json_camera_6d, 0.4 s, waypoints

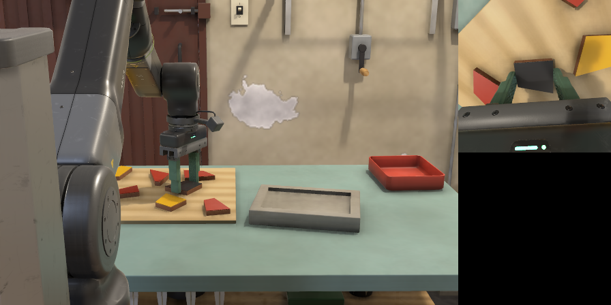R -96 66 1258, 1 96 27, -52 23 -82, 57. Base. Camera 436, -1 -96 -28
{"arm": {"position": [-0.096, 0.066, 1.258], "rotation": [0.854, 0.135, -0.502, -0.520, 0.235, -0.821], "gripper": 0.057}, "base": [0.000, 0.000, 0.000]}

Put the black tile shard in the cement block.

{"arm": {"position": [-0.084, 0.040, 1.243], "rotation": [0.836, 0.151, -0.528, -0.549, 0.233, -0.802], "gripper": 0.051}, "base": [0.000, 0.000, 0.000]}
